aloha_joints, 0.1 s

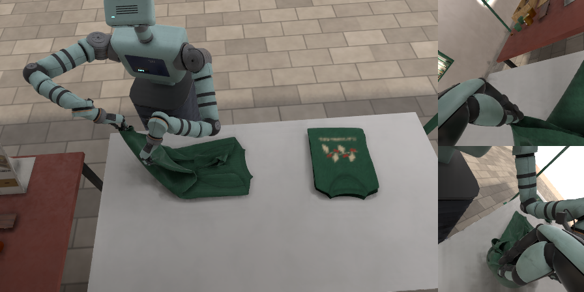R joints 99 57 -77 107 145 -70 -27, 418 -35 211, 0 -1 -100, -33 94 -1, 0, tips 11 28 104, 18 38 104, 3 39 104. L joints 50 28 -17 115 77 -122 65, 530 119 162, 5 -2 -100, -92 39 -5, 0, tips 11 -40 104, 18 -38 104, 2 -39 106. Torso joints 216. Base. Camera 1020 573 1284, -48 -13 -87, -21 98 -4
[0.869, 0.493, -0.298, 2.001, 1.341, -2.131, 1.136, 0.00, 0.011, -0.040, 0.104, 0.018, -0.038, 0.104, 0.002, -0.039, 0.106, 1.733, 0.990, -1.344, 1.862, 2.531, -1.214, -0.479, 0.00, 0.011, 0.028, 0.104, 0.018, 0.038, 0.104, 0.003, 0.039, 0.104, 0.216, 0.000, 0.000, 0.000]

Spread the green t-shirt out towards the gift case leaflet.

[0.870, 0.494, -0.297, 2.003, 1.344, -2.133, 1.138, 0.00, 0.015, -0.062, 0.094, 0.015, -0.024, 0.097, 0.005, -0.030, 0.101, 1.749, 0.941, -1.344, 1.869, 2.525, -1.198, -0.472, 0.00, 0.014, 0.049, 0.096, 0.016, 0.026, 0.097, 0.004, 0.034, 0.102, 0.215, 0.013, -0.004, -0.036]
